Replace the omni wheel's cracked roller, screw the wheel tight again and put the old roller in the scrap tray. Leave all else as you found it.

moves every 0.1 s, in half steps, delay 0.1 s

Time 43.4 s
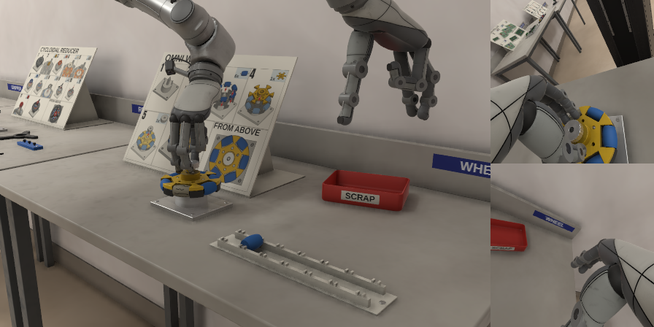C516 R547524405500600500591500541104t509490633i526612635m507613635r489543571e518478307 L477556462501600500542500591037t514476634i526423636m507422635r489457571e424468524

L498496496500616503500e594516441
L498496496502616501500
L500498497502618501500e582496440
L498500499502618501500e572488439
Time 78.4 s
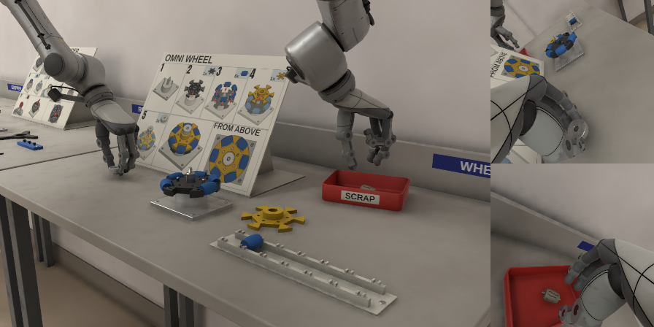C516 R554555464508600504595491529031t515527634i526574635m506574635r489543571e513471374 L430572509500600500416500555021t515469634i526429635m507433634r489454560e356453532

R408496404497544500500e513472470 Lt496473490
R408498404496544502500e509480479 Lt496473490
R406500405496546502500 Lt496473490
R405500407496548502500 Lt496473490
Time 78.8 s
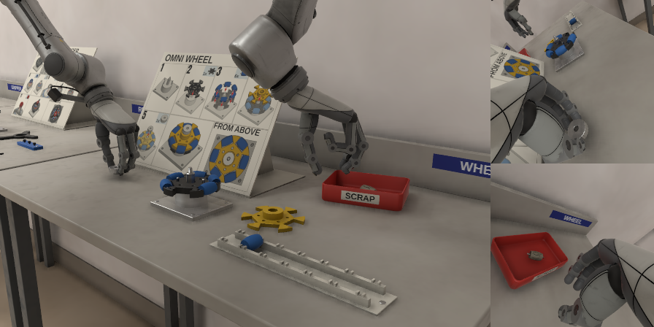C516 R535555444509600502600491498031t515527634i526574635m506574635r489543571e516466367 L431572509500600500416500555021t515469634i526429635m507433634r489454560e356453532

R405500407496552502500 Lt496473490
R406500405496554502500 Lt496473490
R406502405496556502500 Lt496473490
R406502405496558502500e495500514 Lt496473490
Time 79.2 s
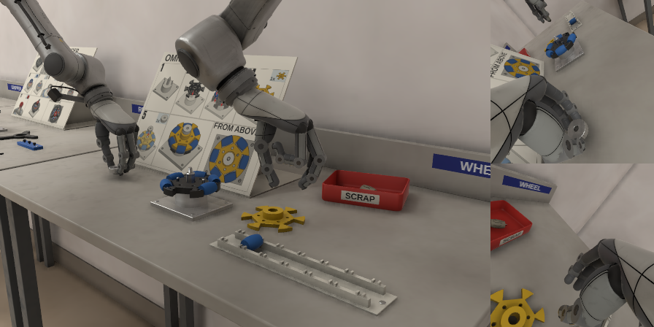C516 R515555425509600499592492461031t515527634i526574635m506574635r489543571e516467366 L431572509500600500416500555021t515469634i526429635m507433634r489454560e356453532

R408502409498556503500e487470530 Lt496473490
R425506424496548502500e483460538 Lt496473490
R449516448496534502500e484478533 Lt496473490
R472518471496520502500e489494524 Lt496473490
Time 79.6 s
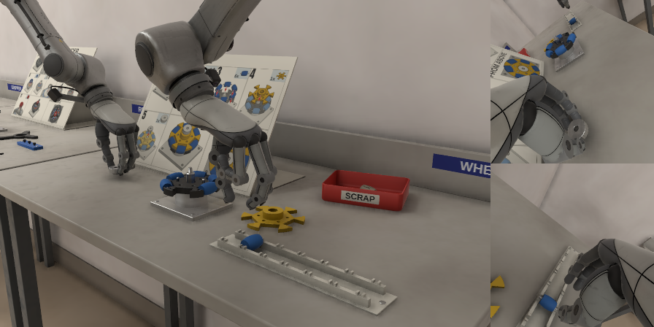C516 R500556411507600496574492434031t515527634i526574635m506574635r489543571e514461371 L431572509500600500416500555021t515469634i526429635m507433634r489454560e356453532

R488512486e495502509 Lt496473490
Re498502506 Lt496473490
Lt496473490
Lt496473490
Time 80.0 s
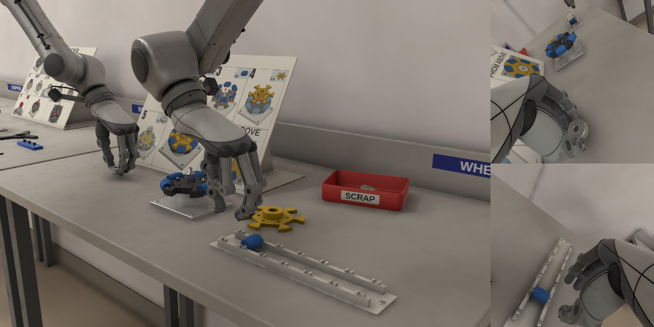C516 R499558409506600494572492431031t515527634i526574635m506574635r489543571e513461373 L431572509500600500416500555021t515469634i526429635m507433634r489454560e356453532

Lt496473490
Lt496473490
R501500498 Lt496473490
R512512504 Lt496473490
R523524510502498501500 Lt496473490
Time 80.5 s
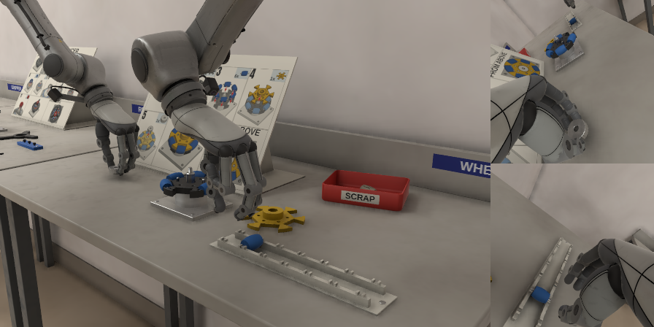C516 R499558409506600494572492431031t515527634i526574635m506574635r489543571e513462373 L431572509500600500416500555021t515469634i526429635m507433634r489454560e356453532

R527532514500496500500 Lt496473490
R526536512500496500500 Lt496473490
R517534508 Lt496473490
R509530502 Lt496473490
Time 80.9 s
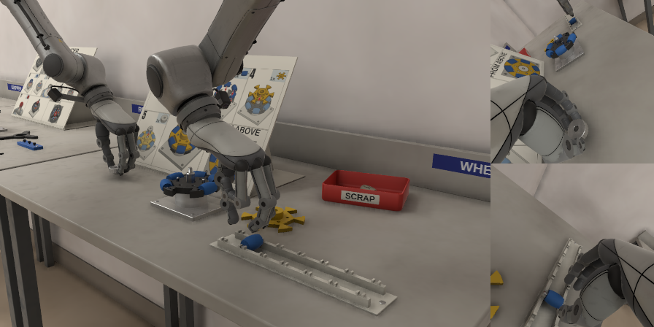C516 R505566412506600494573492433031t515527634i526574635m506574635r489543571e513467374 L431572509500600500416500555021t515469634i526429635m507433634r489454560e356453532

R501528498 Lt496473490
R500524497t500502500m501499501 Lt496473490
R500516497t501506500i500497501m501496501 Lt496473490
Ri500493501m500495500 Lt496473490
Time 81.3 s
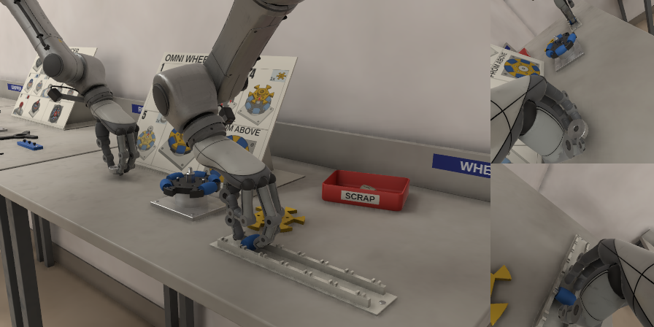C516 R505571413506600494574492433030t515528634i526574635m507574636r489543571e513470375 L431572509500600500416500555021t515469634i526429635m507433634r489454560e356453532

Rt501505500i500493500m500494499 Lt496473490
Rt501504500i500495500m500494500 Lt496473490
Rt500504499i499497499m500498499 Lt496473490
Rt502524491i498488496m499490495r500500498 Lt496473490m500507497
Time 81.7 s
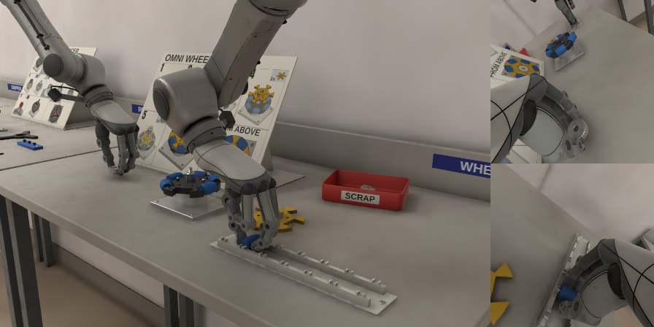C516 R505572413506600494574492433018t516533635i526568636m507567636r489543571e513471375 L431572509500600500416500555021t515469634i526429635m507433634r489454560e356453532

Rt505540480i497479491m499482490r500500497 Lt496473490
R498492499t506544476i496477490m499479489r500500497 Lt496473490
R500482497t506545475i496475489m499478489r500500497 Lt497472490i496522491
R500464497503506502500t506543475i496476489m497479489r500500497 Lt497472490
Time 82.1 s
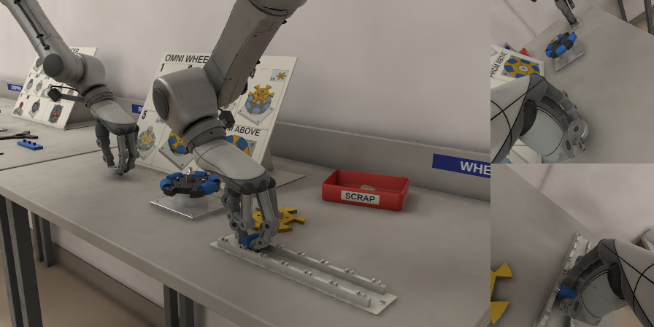C516 R505571413506600494574492433014t516536633i525566635m509566634r489543568e513469374 L431572509500600500416500555021t515469634i526430635m507434634r489454560e356453532

R500446497506512505500t505540478i494478491m496480490r500500497 Lt497471489
R495422504508522509500t504535483i490485494m498484492r500501497 Lt497471489
R485408516513532513500t503527489i495485495m500488495r500501497 Lt497470489m500507497
R461428543521544516500t502522491i497486495m501489495r500501497 Lt497470489i496523491
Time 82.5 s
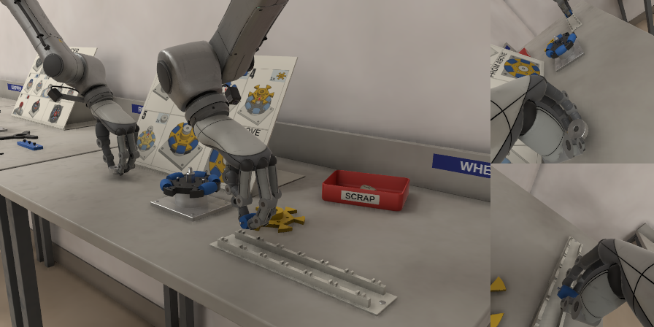C516 R504558414501600499565498424014t516537633i526567636m505566635r489544564e515461369 L431572509500600500416500555021t515469634i526430635m507434634r489454560e356453532

R437460568525552517500t501520492m500489495r500501497 Lt497470489
R426486582531558516500t501518493m500490495 Lt497470489
R421496586535562514500t501521492m500490495r500501499 Lt497470489i496522491
R423500580537564511500t503529488i497482493m500486494r500501499 Lt497471489
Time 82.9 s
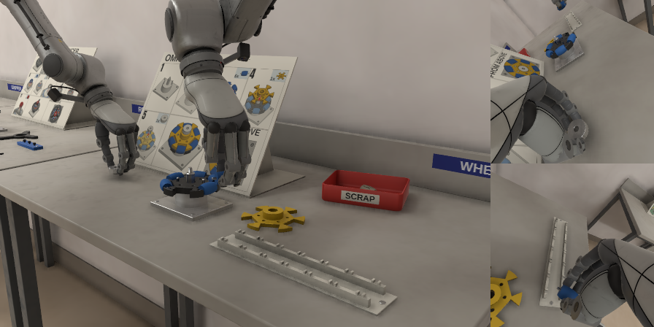C516 R492550429495598519532520407015t516536633i525567636m506566634r489545561e514466373 L431572509500600500416500555021t515469634i526430635m507434634r489454560e356453532

R425504574538564507500t504535483i497479491m500484492 Lt497471489
R429516569536562502500t504538481i497477490m499482491r500501500 Lt497470489
R438528561533554500500t504538481 Lt497470489
R459540537522534501500t504537482i496478491 Lt497469489i496523491
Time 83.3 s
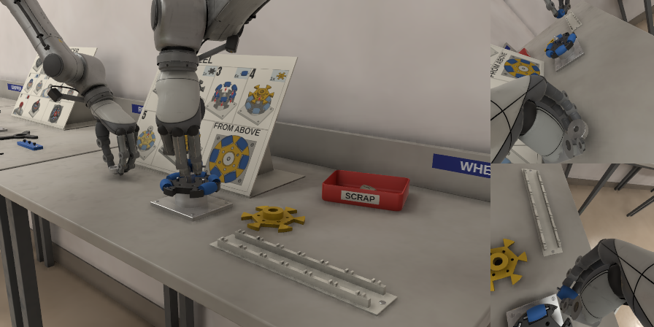C516 R478552446506590543489544411014t516536633i527566635m506566634r489546560e511474378 L431572509500600500416500555021t515469634i526430635m507434634r489454560e356453532

R483544512510512500500t503536482i495479491m501483491 Lt497469489
R497532498t503534484i495480492m501484492 Lt497470489
Rt502532486i495481492m501485493 Lt497470489i497522492m500506498
Rt502531486i496482492m500486493 Lt497470489
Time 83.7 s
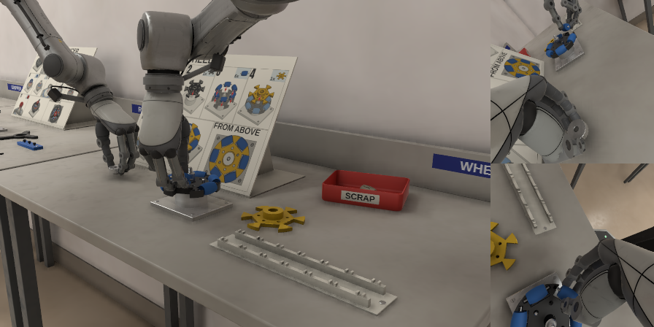C516 R475560450511587548481549415014t516536633i526566635m506566634r489547560e510478379 L431572509500600500416500555021t515469634i525430635m507434634r489454560e356453532

R498498499t502529488i496482493 Lt497470489
Rt502528488i497483493m499487494 Lt497470489
R497502498499498492500t502528488 Lt496471490
R495504496496496482500t502529488 Lt496471490i498521492
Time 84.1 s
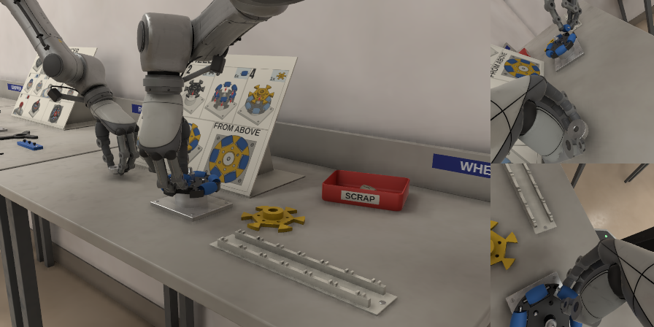C516 R475560450511587548481550415014t516536633i526567635m506566634r489547560e509478380 L431572509500600500416500555021t515469634i525430635m507434634r489454560e356453532

R496510499497496485500t502530487i497482493m500486493 Lt496472490m500505498
R496516499t502531486i497481492 Lt496472490
R500520497t502531487 Lt496473490
R501516496t501524491i497486495m499489495 Lt496473491
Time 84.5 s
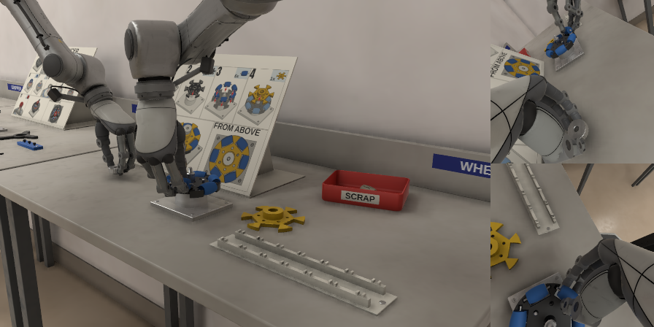C516 R474562450518587547487549414014t516536633i527566635m507566634r489547560e507478383 L430572509500600500416500555021t515469634i527430635m507434634r489454560e356453532

R498514496t500509498i498496499m500497499 Lt496473491i496520492
R498512496t500501499i500501500m500502501 Lt496473490
Rt500502499i500502500 Lt496473490
Rt501503499i500503500m500503501 Lt496472490
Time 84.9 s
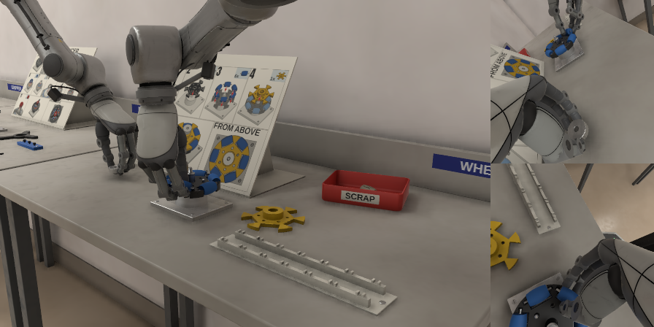C516 R475564450517586547487550414018t515531634i526566635m507565634r489547560e507479383 L431572509500600500416500555021t515469634i526430635m507434634r489454560e356453532

R497502498t500502499i500502500m500502500 Lt497469488i496522491m500507497
Rt500500499i500504500m500504500 Lt497468488
Rt499495500i500506501m500507501r500499503 Lt497469488
Rt499494501r500499506 Lt497468488
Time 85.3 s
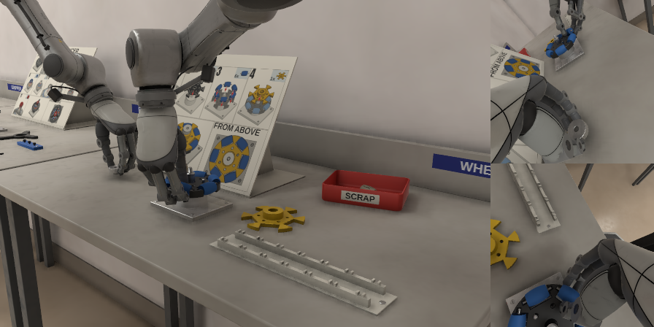C516 R475565450517587547487549414022t515531633i526570635m507569634r489547560e507479383 L431572509500600500416500555021t515469634i526430635m507434634r489454560e356453532

Rt499494501i499503500r500499506 Lt497468488
Rt500498501r500499506 Lt497469488m500506498
R500494497502502507500m500501500r500498505 Lt497470488
R504490495505504516500t500502500m500499500r500498504 Lt496470489
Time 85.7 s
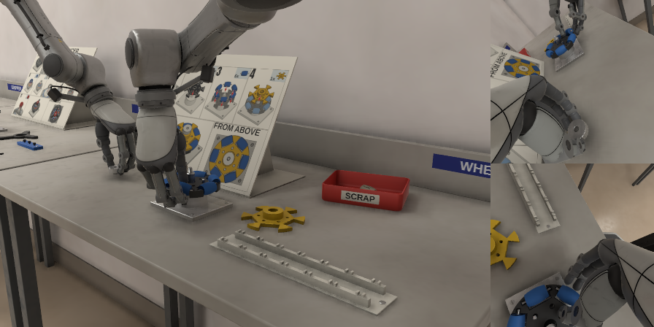C516 R474565450517587547487549414032t514526634i526574635m507574635r489545568e508479383 L431572509500600500416500555021t515469634i526430635m507434634r489454560e356453532

R504492495503504515500t501505500i500496500m500496500 Lt496471490
R501496496t501506500i500493500m500495500 Lt496471490m500506498
Rm500495500 Lt496471490i497521492m500505498
Rt501504500i500496500m500495500 Lt496472490
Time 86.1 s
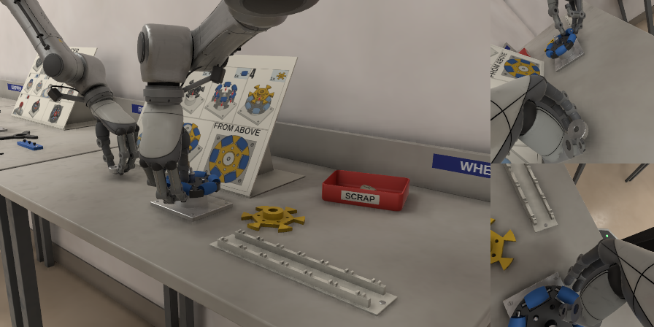C516 R475564449511587548481549415023t515531634i526569635m507570635r489543571e509481379 L431572509500600500416500555021t515470634i526430635m507434634r489454560e356453532

Rt501504500i500496500m500495500 Lt496472490i497520492
Rt500502500i500501500 Lt496473491m500504499
Rt501514496i499493498m500494497r500500499 Lt496473491
Rt504533486i497484494m499486492r500500497 Lt496473491
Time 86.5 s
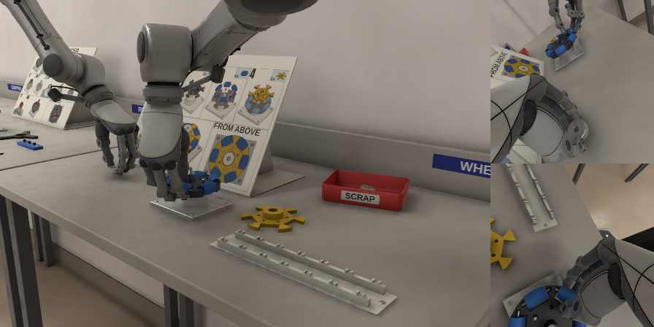C516 R475564449511587548481549415018t516532635i526568635m507566636r489543571e509480379 L431572509500600500416500555021t515470634i527430635m507434634r489454560e356453532

Rt506543477i496478491m499480489 Lt496473491i496519493
Rt505541479i497479491m499481490r500500497 Lt496474491m500504498
Rt505540480i497477491m498480490r500500497 Lt496474491
Rt505538481i497478491r500500497 Lt496473491
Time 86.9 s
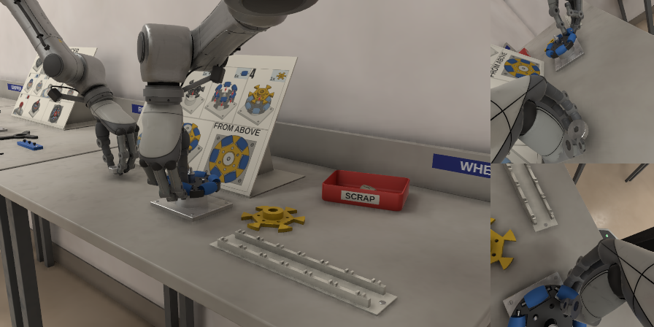C516 R475564449511587548481549415014t516536634i526566635m510566635r489543568e509480379 L431572509500600500416500555021t515470634i526430635m507434634r489454560e356453532

Rt504535483i497482493m495482491r500500497 Lt497470489i496520492m500506498
Rt503530487i498485494m494485493r500501497 Lt497469488i496521491
R500492497t502524491i499488496m496488495r500501497 Lt497468488m500507497
R498484499t502521493i499489497m499489496r500501497 Lt497468488
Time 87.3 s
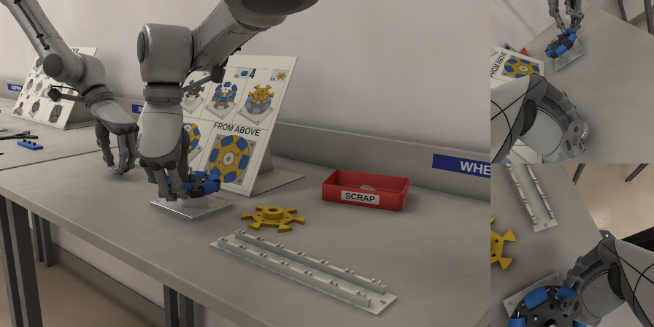C516 R475564449511587548481549415014t516535634i525567635m506565635r489544564e509480379 L431572509500600500416500555021t515469634i525430634m507434634r489454560e356453532

R498478499t502520493m500490496r500501498 Lt497467487i497523491
R498478499t502518494i498489497m499490496 Lt497467487m500507497
R498484499t501518494i498490497m499491496r500502499 Lt497467487
Rt502519493i498490496 Lt497467487i496522491
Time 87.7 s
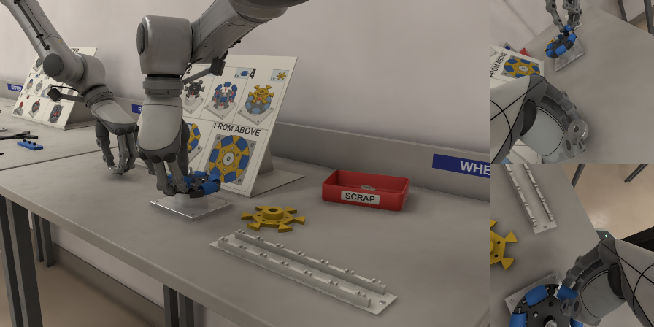C516 R475560450511587548481550415015t516535634i526566636m506566635r489545561e510478379 L431572509500600500416500555021t515469634i526430634m507434634r489454560e356453532

Rt502522492i498488495m500490495 Lt497468488i496522492m500506498
R500498497t502523492m500489495 Lt497469488
Rt503529488i497484494m499486493 Lt497470489i497521492
R497500498500504493500t504533486i497483494m499484492 Lt496471490m500506498
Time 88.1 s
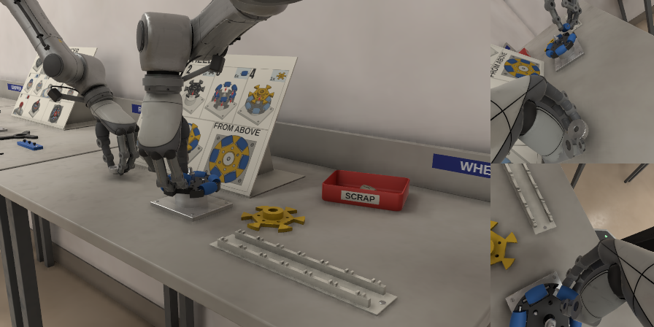C516 R475559450511587548481549415015t516535634i526566635m507565635r489547560e510478379 L431572509500600500416500555021t515469634i525430635m507434634r489454560e356453532

R494502498496508482500t504533486i497482494 Lt496472490i497520492m500505498
R493504500494510475500t504533485i497482493 Lt496473490
R493506500494510475500t503532487i496483494 Lt496474491i497520493
R496510499498508483500t503529488i496485494m499486493 Lt496473491
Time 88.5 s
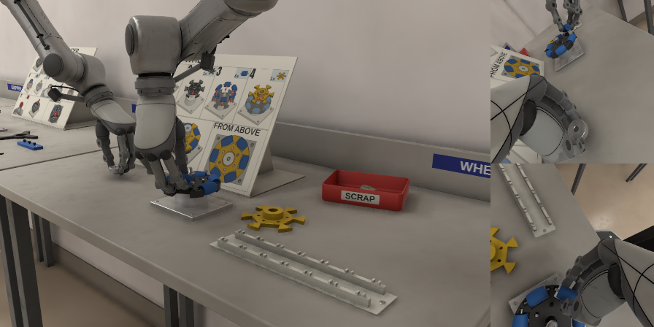C516 R474560450525586545483549415014t516535634i527566635m507565635r489547560e506475387 L431572509500600500416500555021t515469634i526430635m507434634r489454560e356453532

R497516498499504492500t502526490i497486495m499487494 Lt496472490i497520492
R498518496t502523491i498487495m499489495 Lt496472490
R498516496t502520493i498489496m499490496 Lt496473490
R500512497t501509497i499495498m500495498 Lt496471489i496521492
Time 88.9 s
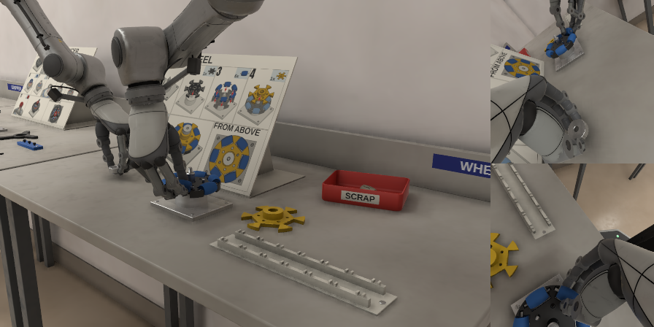C516 R474564450531585543483549415015t516535634i526566635m507565635r489547560e504477389 L431572509500600500416500555021t515469634i526430635m507434634r489454560e356453532

Rt500500501i499500500m501500500 Lt496470489m500506497
R500500497t500499500i500501500 Lt497470489
Rm500501500 Lt497469489
Rt500500499i500501500m499501500 Lt497468488i497522492m500507498
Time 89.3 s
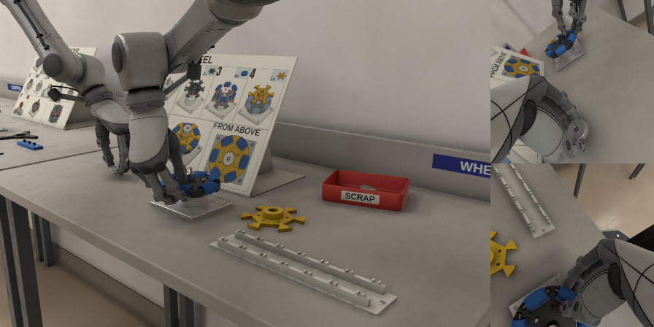C516 R474565450531585543483549415019t515532634i525567635m508566635r489547560e504478389 L431572509500600500416500555021t515469634i525430635m507434634r489454560e356453532

Rt500500499i500502500m499502499 Lt497467487i497522491
Rt499496499i500505500m500506499r500499502 Lt497468487
Rt499493500i500506500m500507500r500498505 Lt497469488
Rt499495501r500497507 Lt496471489i496521492m499506497
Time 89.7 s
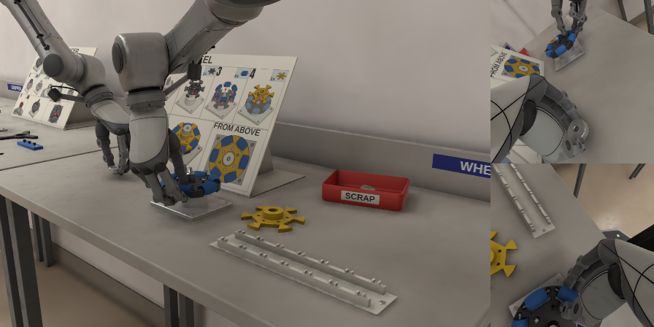C516 R474565450531585543483549415025t515530633i525571635m507571635r489546562e504478389 L431572509500600500416500555021t515469634i526430635m508434635r489454560e356453532

Rr500498507 Lt496471489
R498490499r500499505 Lt496472490
R500470497r500500503 Lt496471489
R501452496501490506500r500500502 Lt497469488i497522491m500507497
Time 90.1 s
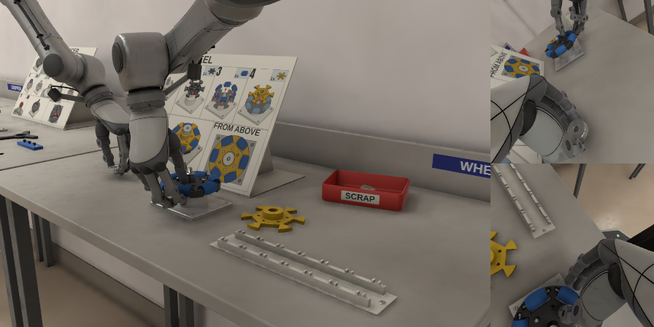C516 R474564450531585543483549415032t515526634i525574635m507574635r489543570e504476389 L431572509500600500416500555021t515469634i525430635m507434634r489454560e356453532

R504448495503472515500 Lt497468487
R512452494503454522500t500498500i500503500m500503500 Lt497467487i498523491m500508497
R529460492499440524500 Lt497467487
R547468488498430519500 Lt497467487
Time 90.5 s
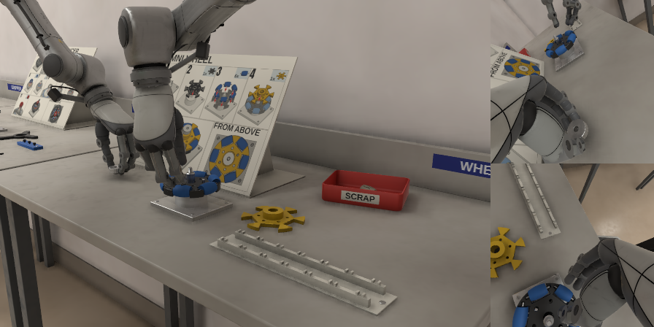C516 R475554449510587549498549413035t514525634i525576635m507576635r489543571e510471379 L431572509500600500416500555021t515469634i527430635m507434634r489454560e356453532

R566482483499426512500m500501500 Lt496468487m500507497
R575490482495426504500 Lt496470489i495521492m500506498
R576496483488426496500 Lt496472490
R569496485483428487500 Lt495472490m500505498
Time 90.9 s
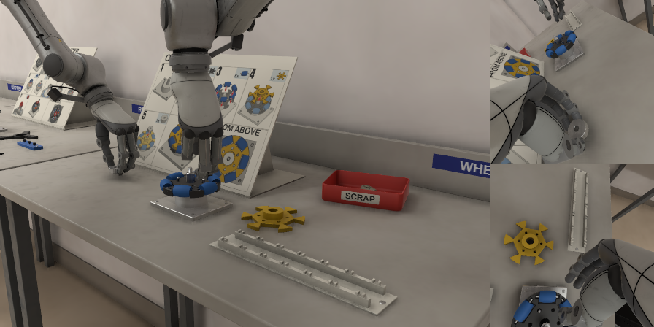C516 R488551446478588542540547421037t514524634i525577636m507578635r489543571e515467370 L431572509500600500416500555021t515469634i527430635m507434634r489454560e356453532

R561496486479432481500 Lt495473490i496520492
R554496489478434473500 Lt495474491
R549496489477436467500 Lt495474491i496520493m500504499
R544500489481438463500 Lt495473490m500505498
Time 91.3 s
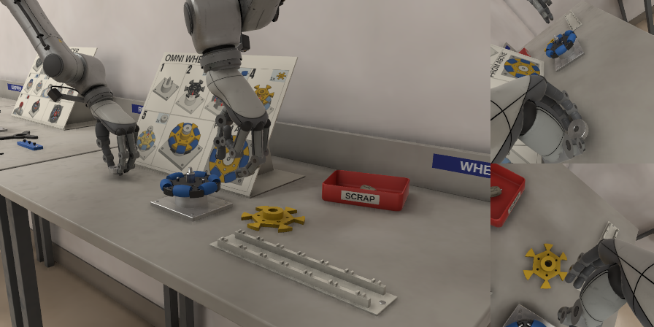C516 R501551443477596516579528445037t514524634i525577636m507578635r489543571e513460373 L431572509500600500416500555021t515469634i527430635m507434634r489454560e356453532

R539504489485440461500 Lt496473490
R531514489490450467500 Lt495473491i496520492
R519526492494468478500 Lt496472490i496521492m500506498
R508530496499484489500 Lt496471489i496522491
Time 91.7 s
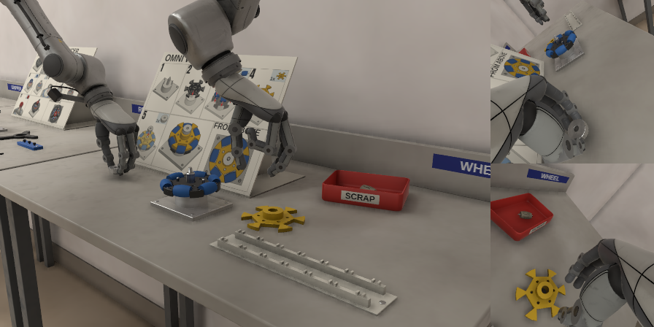C516 R510553440497600501598503478037t514524634i525577636m507578635r489543571e511456377 L431572509500600500416500555021t515469634i527430635m507434634r489454560e356453532

R501518498 Lt496470489m500507497
Lt496470489
Lt496470489
Lt496470489m500506498
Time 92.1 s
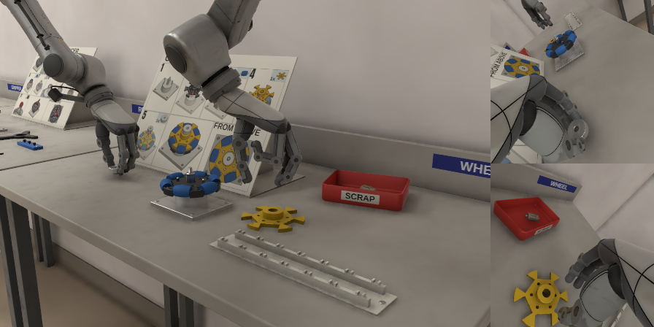C516 R510556440500600500598500483037t514524634i525577636m507578635r489543571e511457378 L431572509500600500416500555021t515469634i527430635m507434634r489454560e356453532

R502506501 Lt496470489
R511522509 Lt496470489
R516538515 Lt496471489
R518544516 Lt496471490
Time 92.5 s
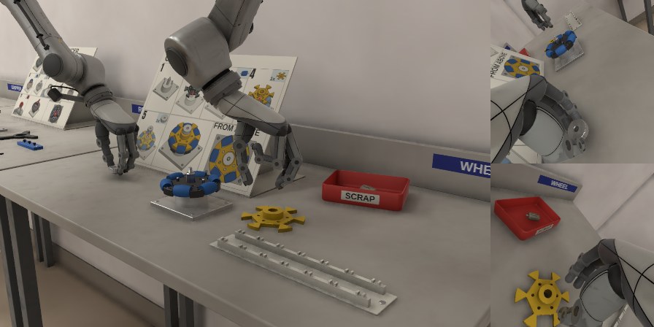C516 R512560441500600500598500482037t514524634i525577636m507578635r489543571e510461379 L431572509500600500416500555021t515469634i527430635m508434634r489454560e356453532

R515542514 Lt496471490
R510536507 Lt496471490
R503532500 Lt496471490i496521492m500505498
R500528497 Lt496472490i496520492
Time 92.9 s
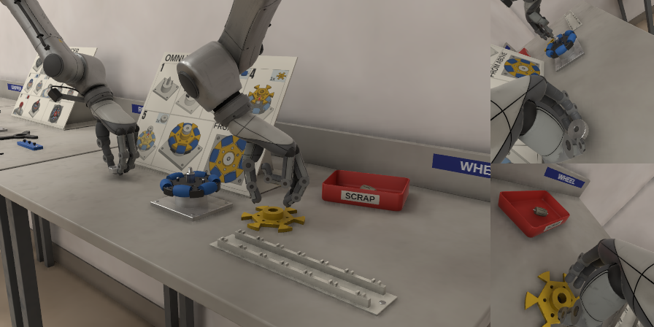C516 R515568444499600500598501482037t514524634i525577636m507578635r489543571e509468381 L431572509500600500416500555021t515470634i527430634m508434634r489454560e356453532

R498522499t501504500i500497500m500497500 Lt496472490m500504498
R498512499t501506500i500495500m500495500 Lt496473490
R500504497i500495500m500495500 Lt496472490
Rt500501500i500495500m500495500 Lt497470489i496521492m500506498
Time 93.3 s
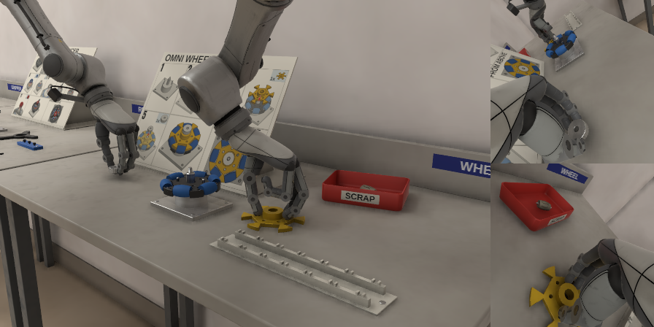C516 R515572444500600500598500482031t515527635i525575636m507574635r489543571e509470382 L431572509500600500416500555021t515470634i527430634m508434634r489454560e356453532

Rt502518495i499491498m500493497r500500499 Lt497468488i496522492m499507498
Rt504538485i498482494m499484493r500500497 Lt497468488
Rt507552473i497475490m499478489 Lt497469488
R500498497t507549475i497476491r500500497 Lt497471490i495521492m500506498
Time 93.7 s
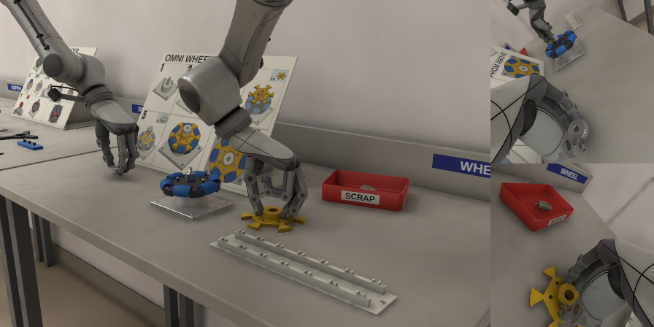C516 R515572444500600500598500482027t515529634i526572635m507572635r489543569e509470382 L431572509500600500416500555021t515469634i527430635m507434635r489454560e356453532

R500490497t506548476i496475491m499477490r500500497 Lt496473491i495520492m500505498
R500476497t506544479i496477492m499479491r500500497 Lt496474491m500504498
R497456498t505540483i497479493m499481492r500500497 Lt496475491i498519493
R493434500t503533487i498482494m499484493r500501497 Lt496474491i498519493
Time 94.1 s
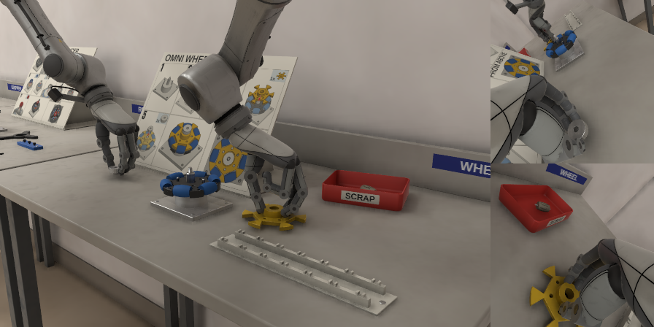C516 R515569444500600500598500482026t515530634i526573635m507572635r489543565e509467381 L431572509500600500416500555022t515470634i525430635m507434634r489454560e356453532

R489408501t502527491i498486496m499487495r500501497 Lt497471490i497520493m500506498
R469404511t502523493i497488497m500490496r500501497 Lt497469488i496522491m500507497
R434424527500502500500t501520494i498489497m500491497r500501498 Lt497469488
R405454541t501520494 Lt497469488
